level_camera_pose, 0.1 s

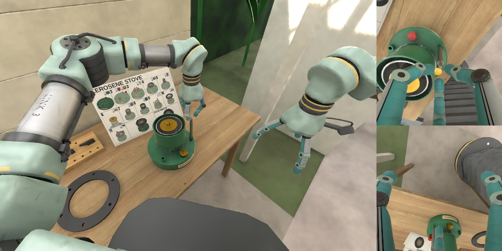R 295 381 281, 0 100 0, -84 0 -54, 142, tips 0 -82 147, 71 40 147, -71 41 147. L 10 416 464, 0 100 0, 97 0 23, 21, tips 0 19 146, 16 -9 146, -16 -9 146. Base. Camera 641, 0 72 69, 100 0 0
R574595320500600500416500446142t500500500i500500500m500500500 L502604366500600500597500523021t500500500i500500500m500500500 B500500500

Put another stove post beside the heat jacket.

L493600365500600500594500535024t500501500i501499500m499499500
